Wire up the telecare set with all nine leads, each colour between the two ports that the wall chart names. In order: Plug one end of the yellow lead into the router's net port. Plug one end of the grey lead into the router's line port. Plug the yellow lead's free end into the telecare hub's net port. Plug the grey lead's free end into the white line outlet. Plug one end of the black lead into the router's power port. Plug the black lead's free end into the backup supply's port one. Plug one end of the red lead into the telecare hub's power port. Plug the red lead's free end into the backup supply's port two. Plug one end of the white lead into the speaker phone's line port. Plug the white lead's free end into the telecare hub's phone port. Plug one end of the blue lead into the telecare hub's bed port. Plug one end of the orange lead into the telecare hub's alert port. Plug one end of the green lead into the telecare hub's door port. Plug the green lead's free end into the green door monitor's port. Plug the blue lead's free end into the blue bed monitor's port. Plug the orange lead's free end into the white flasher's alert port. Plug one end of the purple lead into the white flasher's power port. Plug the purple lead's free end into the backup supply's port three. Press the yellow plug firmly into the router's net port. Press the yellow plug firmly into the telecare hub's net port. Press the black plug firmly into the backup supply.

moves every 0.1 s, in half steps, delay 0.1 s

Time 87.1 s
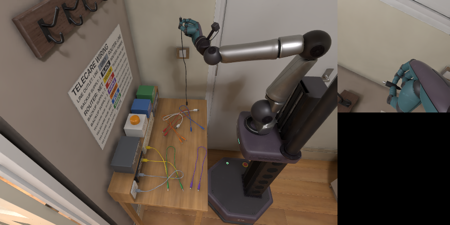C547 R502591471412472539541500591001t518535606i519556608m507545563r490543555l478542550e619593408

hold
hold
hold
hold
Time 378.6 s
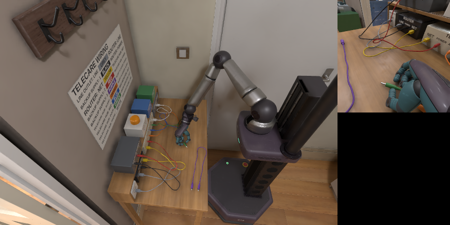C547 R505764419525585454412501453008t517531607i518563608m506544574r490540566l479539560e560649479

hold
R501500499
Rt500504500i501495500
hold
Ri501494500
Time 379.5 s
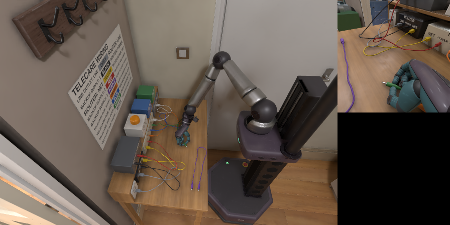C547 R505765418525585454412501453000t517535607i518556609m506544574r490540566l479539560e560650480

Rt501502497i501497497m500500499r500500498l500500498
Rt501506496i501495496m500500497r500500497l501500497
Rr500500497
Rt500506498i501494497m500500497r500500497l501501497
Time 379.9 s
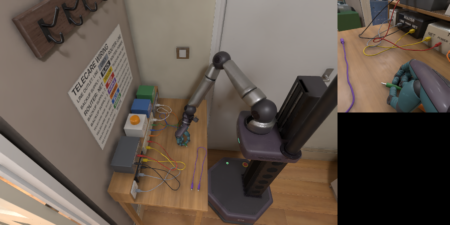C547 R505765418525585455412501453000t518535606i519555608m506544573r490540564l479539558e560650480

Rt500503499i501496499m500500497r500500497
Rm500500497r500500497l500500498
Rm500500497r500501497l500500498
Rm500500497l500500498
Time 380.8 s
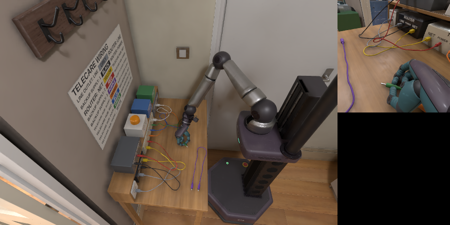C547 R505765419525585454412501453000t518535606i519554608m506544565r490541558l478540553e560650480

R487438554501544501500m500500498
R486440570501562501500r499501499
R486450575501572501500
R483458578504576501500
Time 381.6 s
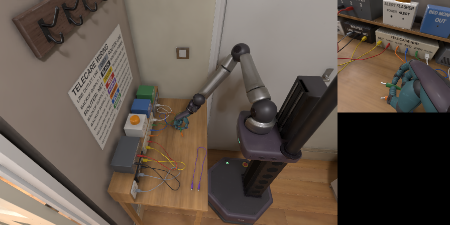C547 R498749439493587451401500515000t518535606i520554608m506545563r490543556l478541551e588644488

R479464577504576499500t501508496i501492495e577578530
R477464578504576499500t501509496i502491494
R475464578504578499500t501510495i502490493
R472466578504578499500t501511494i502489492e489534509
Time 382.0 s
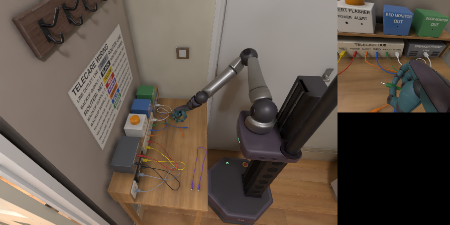C547 R494743453474588460417501556000t518535606i519554609m506545563r490543556l478541551e601656493

R467466577503578497500t501512493i501488491e465522505
R465468577503576497500t501513493i500487491
R462466580503576497500
R459466580503576497500e422494492
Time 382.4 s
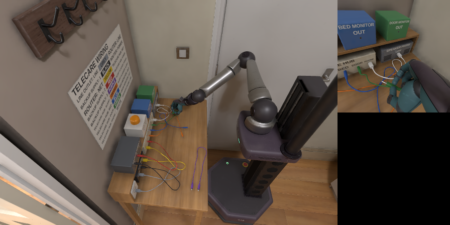C547 R489738468461589476450501586000t518535606i519554608m506545563r490543556l478541551e598660494

R455466581503576497500e411496486
R448466583503576497500e403498482
R441468585501574496500e393500475
R429468579500558497500e405504475
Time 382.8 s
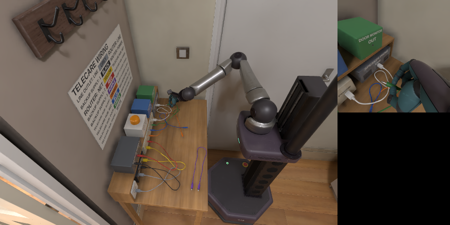C547 R481732483456590495491501600000t518535606i519554608m506545563r490543556l478541551e585660492

R424470571501538499500e416508475
R429476554t502511495i502489493
R444482535503508500500t501510495i501490493
R465490516t501508496i502491494
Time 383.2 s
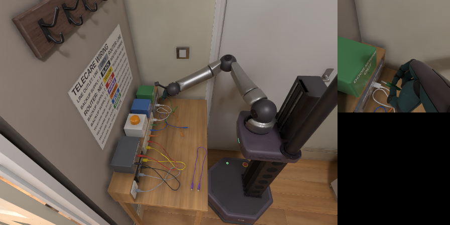C547 R469728496458590507518501598000t518535606i519554608m506545563r490543556l478541551e570661488

Rt501506498i500493496
Rt501506497
hold
Ri501494496
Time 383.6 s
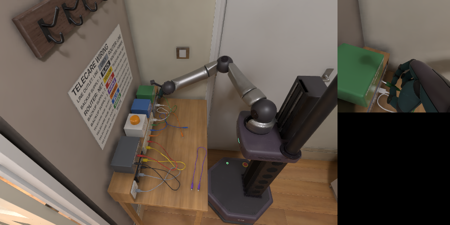C547 R465727498458590508520500598000t518535607i519554609m506545563r490543556l478541551e567661486

hold
hold
hold
hold
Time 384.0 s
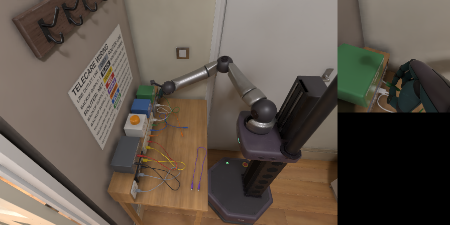C547 R465727498458590508519500598000t518535607i520554608m506545563r490543556l478541551e567661486

R500498500499494496500
R497498500498486490500
R494498500498482487500
R494500500498480487500
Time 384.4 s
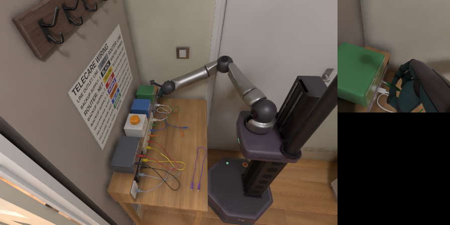C547 R465727498460591506517500599000t518535607i520554608m506545563r490543556l478541551e567661486

R493500499498486490500
R492498500
R492498500
R493498499
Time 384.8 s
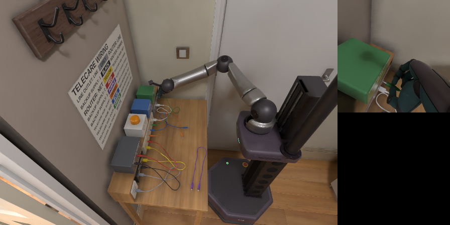C547 R463727498465594502508501600000t518535607i520554608m506545563r490543556l478541551e566660486

R494498500
R496494499
R497494500
R497492500
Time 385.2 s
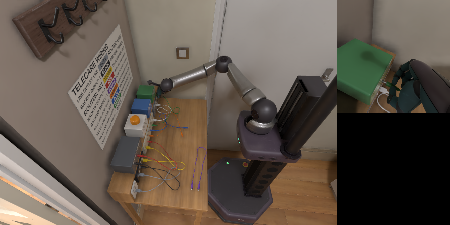C547 R462727498465594502508501600000t518535607i520554608m506545563r490543556l478541551e565660486

hold
hold
R500496497t502508496i501493495
Rt502509495i501491494
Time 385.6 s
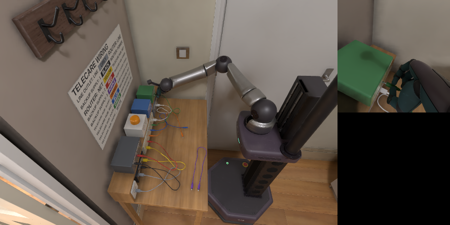C547 R462726499465594502508501600000t518535607i520554608m506545563r490543556l478541551e565660485

Rt502510495i501490494
Rt502509496i502492495
Rt501508496i501493495
Rt501509495i499490493
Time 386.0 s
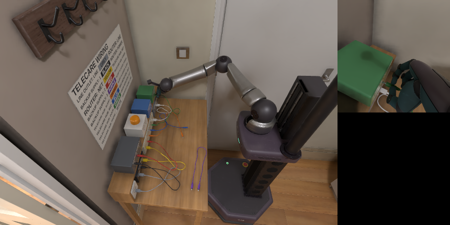C547 R462726499465594502508501600000t519535607i522554609m506545563r490543556l478541551e565660485

Rt502510495i499489492
Ri501491494
Rt502512494i502489493
R497498500t502510495i502491494
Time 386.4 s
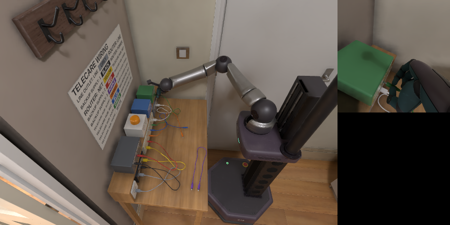C547 R461726498465594502508501600000t518535607i519554608m506545563r490543556l478541551e564660485

R493498499
R489498497t502511494i501489493
R486500497t502513493i502488492
R486500500t503515491i503486490
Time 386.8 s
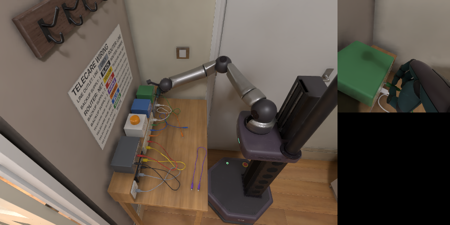C547 R461726498465594502508501600000t518535607i519554608m506545563r490543556l478541551e564660485

R484498499t503517490i503484489
R482498499t503519489i504483488
R483498500t504520488i504482487
Ri505482486
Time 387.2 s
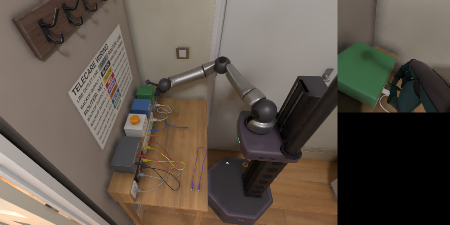C547 R459726499465594502508501600000t517536606i519554609m506545563r490543556l478541551e562661484

R490498499
hold
hold
hold
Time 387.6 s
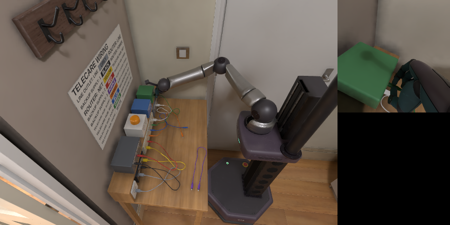C547 R458726499465594502508501600000t516536606i519554609m506545563r490543556l478541551e561661484

R493496499
R490496499
R494496497
R497498497t504515492i503485490
R499498496t501505498i501495497
Rt500499500i500501500
Rt500496501i500503500
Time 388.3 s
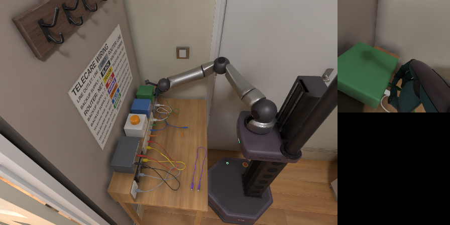C547 R458726499465594502508500600000t516536606i519554609m506545563r490543556l478541551e561661484

Rt500494501i499505500
Rt501492501i499510499m500499505r500498504l500499502
Rt501498500i499508499m500498507l501498505
R503496500t501501499i500504499m500499508r500498507l500499504
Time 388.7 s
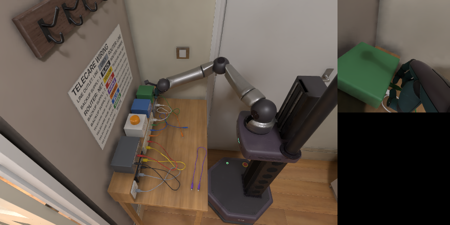C547 R457727498465594502508501600007t516530607i518560609m506544564r490543556l478541552e561661484

R503494500i500499500m500500506r500500504
R507482498m500501504r500500504l500500502e506498503
R518470495500504500500i500499500r500500502
R548468482501524501500r500500502
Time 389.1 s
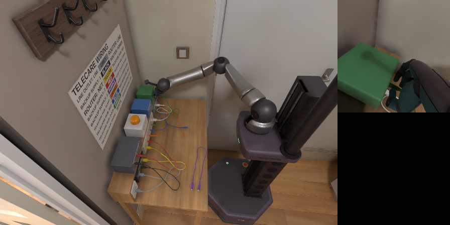C547 R458726498465594502508501600008t517531606i518564608m506543573r490541563l478540556e561661484

R576474470500548503500m500500501r500500502l501500502
R585486457501572504500
R578492450501586504500r500499501e461500479
R565500446503596503500l500500501e438494463
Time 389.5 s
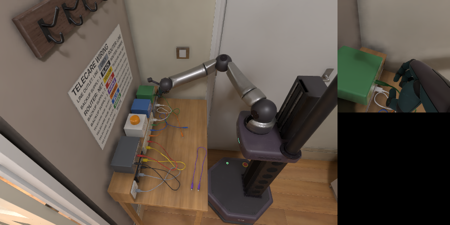C547 R468721495465593510529501596007t517531606i518563608m506543574r490541566l479540558e563657484

R556502445503598503500e425472445
R553506445506600503500e421450429
R556508442506600503500e426444424
R567516442506600500500e438448426
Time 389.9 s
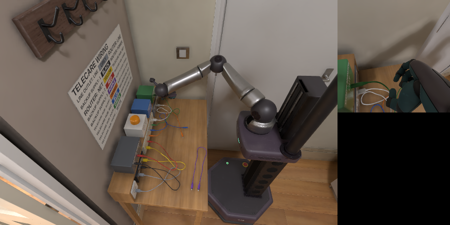C547 R478722487473592529575501566007t517531606i518563608m506543574r490540566l478540559e553653477

R575522442506600500500e449454432
R581528442506600500500e461456437
R581530442506602500500e471470452
R574530443506602500500e481494476
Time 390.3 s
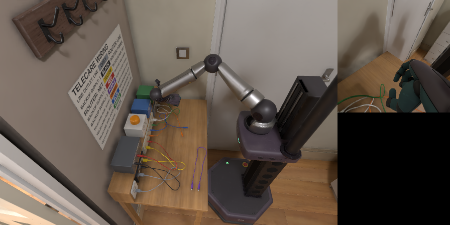C547 R490726478493591542599500515007t517531606i518563608m506543574r490540566l478540559e544644465

R564530445504602499500
R553532448504600499500
R543534450504600496500
R536544451504600496500e512550539
